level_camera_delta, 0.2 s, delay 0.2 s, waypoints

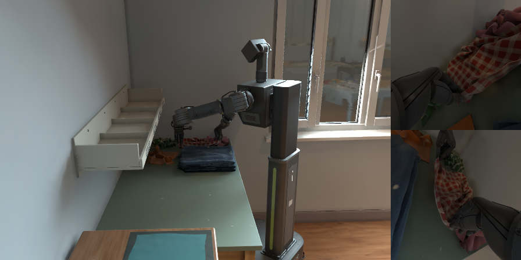R 144 788 2212, 8 99 -7, -75 11 65, 0, tips 14 40 104, 19 44 106, 4 39 106, -10 39 103, -23 40 92. L -114 802 2202, -1 100 0, 2 0 -100, 0, tips 12 -33 105, 18 -43 106, 4 -41 106, -10 -39 102, -23 -40 92. Base. Camera 867, -1 31 95, 100 2 0

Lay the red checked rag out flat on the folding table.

R500496500500499501500t504535479i496476487m501489493r500500500l500500500 L500495501500499499501t506463478i497522489m500511494r500500500l500500500 B500500500
